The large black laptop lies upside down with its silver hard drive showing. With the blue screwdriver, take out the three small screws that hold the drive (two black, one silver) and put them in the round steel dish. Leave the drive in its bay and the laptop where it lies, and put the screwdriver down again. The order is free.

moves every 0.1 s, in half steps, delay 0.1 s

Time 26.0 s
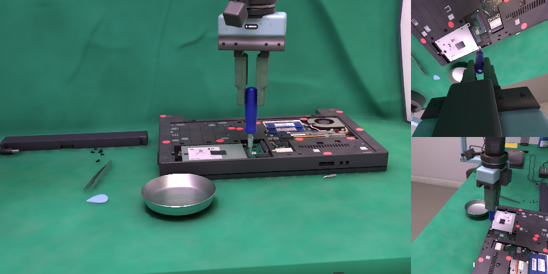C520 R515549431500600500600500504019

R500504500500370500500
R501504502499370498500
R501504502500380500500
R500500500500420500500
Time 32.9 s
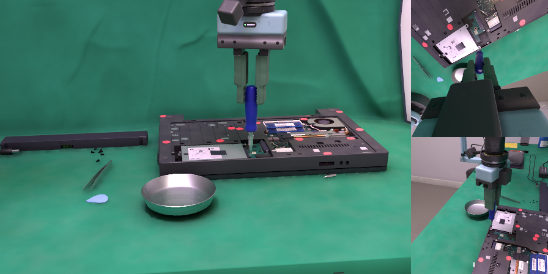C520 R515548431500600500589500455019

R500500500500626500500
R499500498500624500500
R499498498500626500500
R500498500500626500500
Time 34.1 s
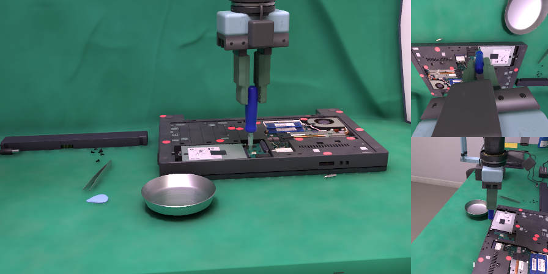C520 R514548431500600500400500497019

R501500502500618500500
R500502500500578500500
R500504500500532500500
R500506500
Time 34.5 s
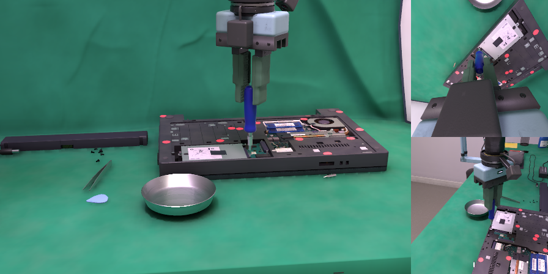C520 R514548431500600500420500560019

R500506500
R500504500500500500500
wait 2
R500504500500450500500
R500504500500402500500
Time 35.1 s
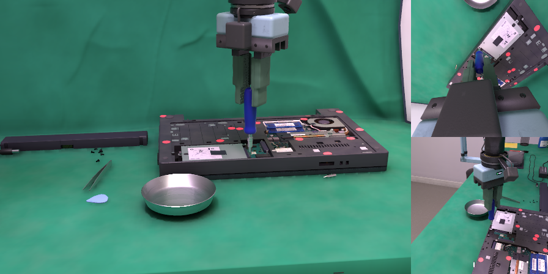C520 R514549431500600500419500558019

R500504500500376500500
R500504500500374500500
R500504500500372500500
R500504500500372500500
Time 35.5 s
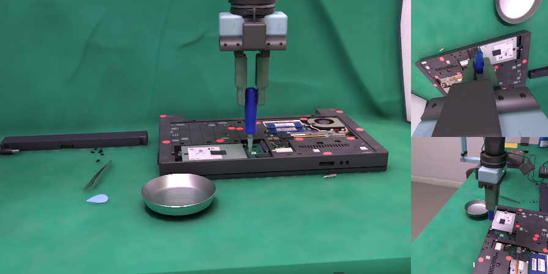C520 R514549431500600500402500480019

R502504499500370500500
R502504499500370500500
R502504499500372500500
R502504499500372500500
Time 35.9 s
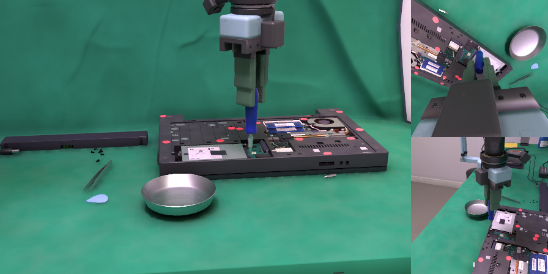C520 R514549431500600500454500411019

R502504499500370500500
R500504500499370498500
R500504500499372498500
R500504500499372498500
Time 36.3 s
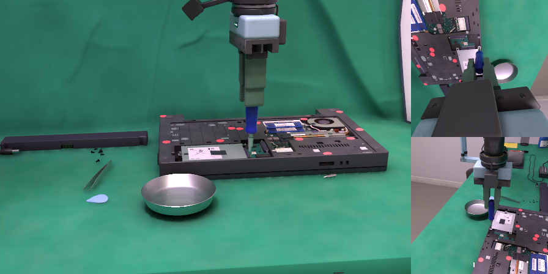C520 R514549431500600500540500408019

R503504501500372500500
R503504501500372500500
R501504502500372500500
R500504500501372497500
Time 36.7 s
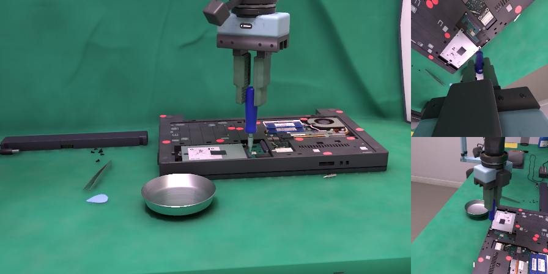C520 R515549431499600500596501471019

R500504500501370497500
R500504500500370500500
R501504502500372500500
R501504502500380500500
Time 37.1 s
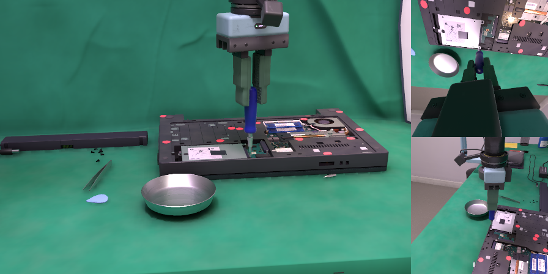C520 R515549431500600500583500556019

R500500500502420499500
R500496500502472499500
R500496500500540500500
R500496500500592500500
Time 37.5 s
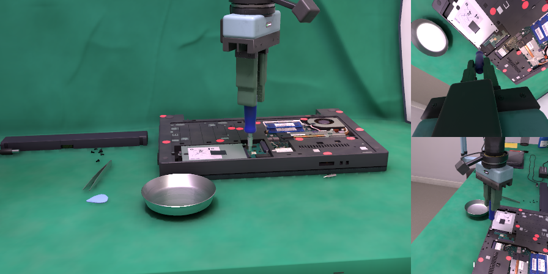C520 R515548431500600500553500585019

R500498500500620500500
R502498499500626500500
R502500499500628500500
R500500500500628500500
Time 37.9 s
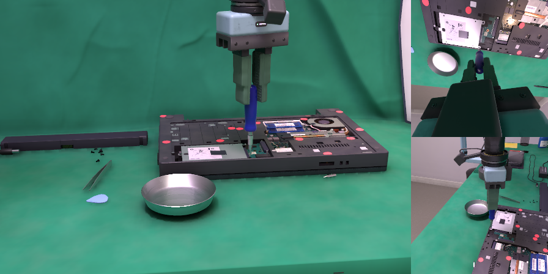C520 R515548431500600500598500520019

R500500500500626500500
R500500500500626500500
R500500500500626500500
R499500498501628502500
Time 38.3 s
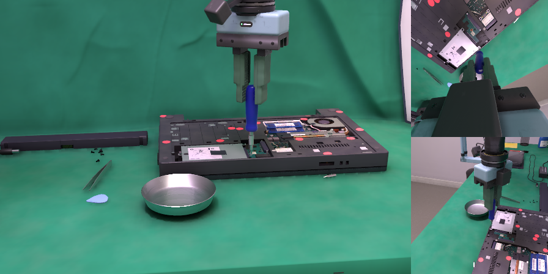C520 R515548431501600500577500437019

R499500498501626502500
R500500500500626500500
R500500500500626500500
R500500500500626500500
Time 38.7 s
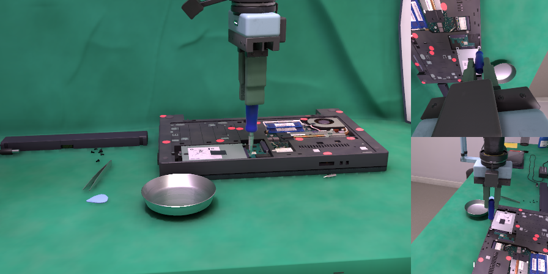C520 R515548431500600500500500400019

R500500500500626500500
R498500501500626500500
R498500501500626500500
R498500501500626500500
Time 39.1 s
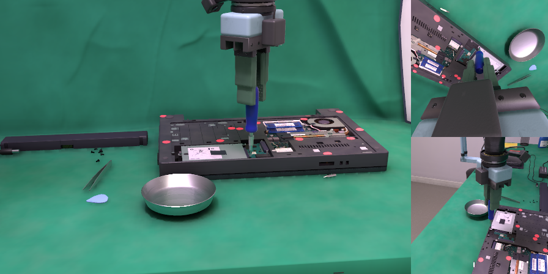C520 R514548431500600500423500436019

R500498500500626500500
R500498500500626500500
R500500500500626500500
R500500500500620500500
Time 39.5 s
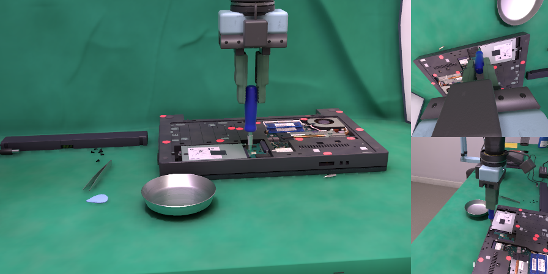C520 R514548431500600500402500519019

R500502500500578500500
R500504500500532500500
R500506500
R500506500
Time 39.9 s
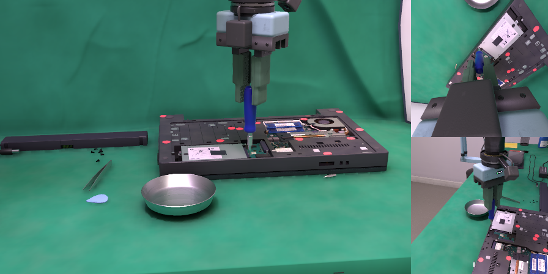C520 R514548431500600500420500560019

R500504500500500500500
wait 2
R500504500500450500500
R500504500500402500500
R500504500500374500500
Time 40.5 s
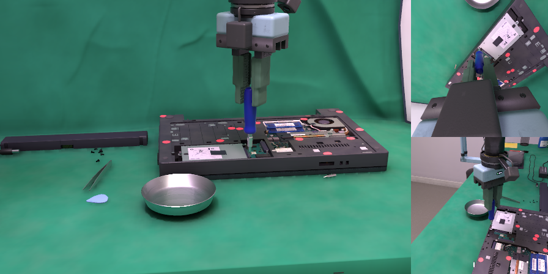C520 R514549431500600500410500543019

R500504500500372500500
R502504499500372500500
R502504499500372500500
R502504499500372500500
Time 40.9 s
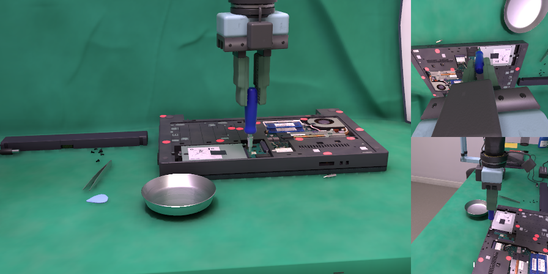C520 R514549431500600500409500458019

R502504499500372500500
R502504499500372500500
R502504499500370500500
R500504500499372498500
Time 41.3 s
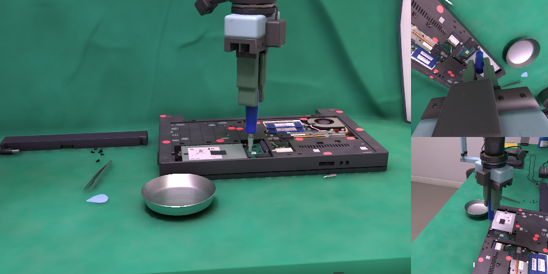C520 R515548431499600500474500403019

R500504500499372498500
R501504502500370500500
R503504501500372500500
R503504501500370500500
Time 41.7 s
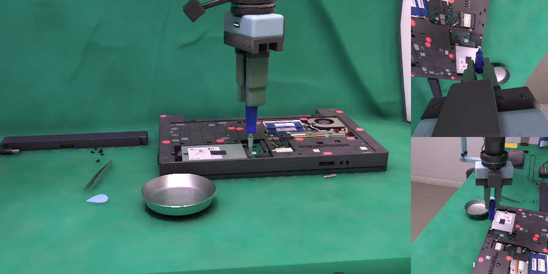C520 R515548431500600500558500419019

R500504500502372499500
R500504500502370499500
R500504500501370497500
R501504502499372498500
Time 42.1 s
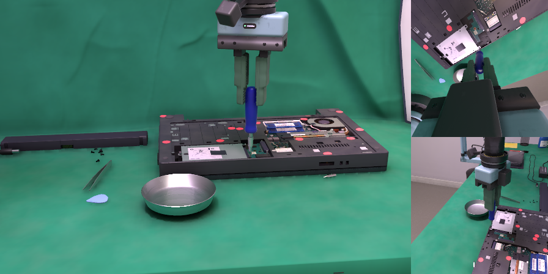C520 R515548431500600500600500493019

R501504502500372500500
R501504502500370500500
R500504500502380499500
R500500500502420499500
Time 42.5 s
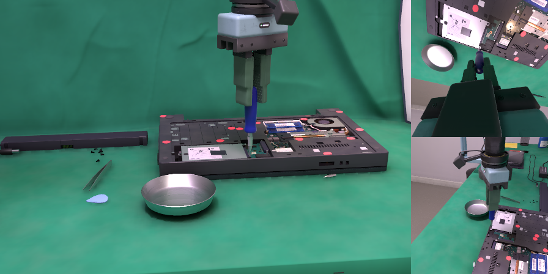C520 R515548431499600500569501572019

R500496500502472499500
R500496500499540498500
R500496500500594500500
R500498500500620500500
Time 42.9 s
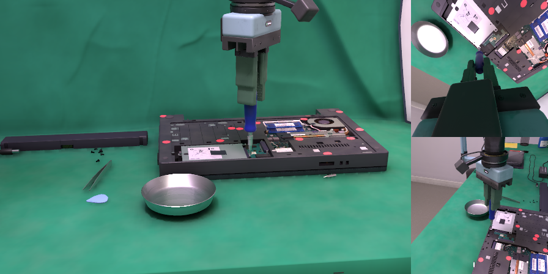C520 R515548431500600500567500574019

R502500499500624500500
R502500499500626500500
R500500500500624500500
R500500500500626500500
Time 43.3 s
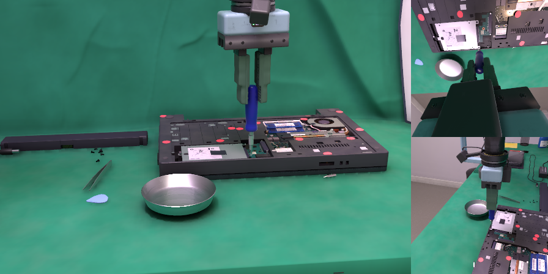C520 R515548431500600500600500498019

R500500500501626502500
R500500500501626502500
R499500498500628500500
R499500498500628500500
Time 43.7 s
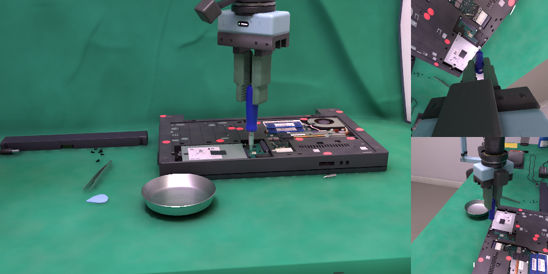C520 R515548431500600500562500421019

R500498500500626500500
R500498500500626500500
R500500500500624500500
R498500501500626500500
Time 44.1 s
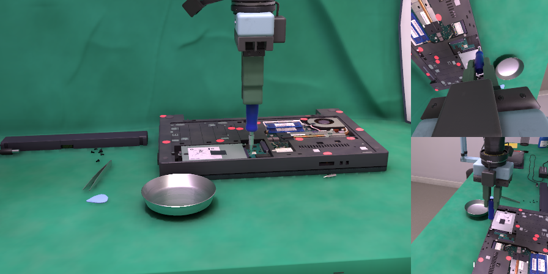C520 R515548431500600500478500402019

R500500500500626500500
R500500500500628500500
R500500500500628500500
R498500501500628500500
